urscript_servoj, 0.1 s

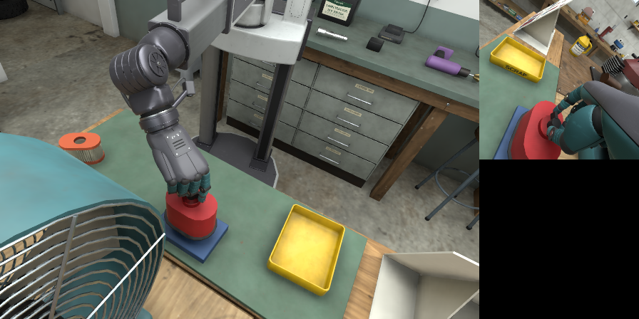R joints 0 91 210 33 -73 -65, 783 105 157, 1 -1 -100, 49 87 0, 6, tips 18 39 122, 24 76 123, 5 45 121, -8 28 64, -17 31 57. Torso joints 706. Camera 1111 240 610, -70 -10 -71, -28 95 13
servoj([-0.0025, 1.5883, 0.210, 0.5720, -1.2769, -1.1355])
rq_move(238)
set_thumb([0.018, 0.039, 0.122])
set_index([0.024, 0.076, 0.123])
set_middle([0.005, 0.045, 0.121])
set_ring([-0.008, 0.028, 0.064])
set_little([-0.017, 0.031, 0.057])
set_torso([0.706])

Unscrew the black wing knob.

servoj([0.0032, 1.5880, 0.229, 0.6194, -1.3806, -1.2871])
rq_move(255)
set_thumb([0.010, 0.062, 0.111])
set_index([0.022, 0.066, 0.122])
set_middle([0.005, 0.037, 0.116])
set_ring([-0.008, 0.028, 0.062])
set_little([-0.016, 0.031, 0.057])
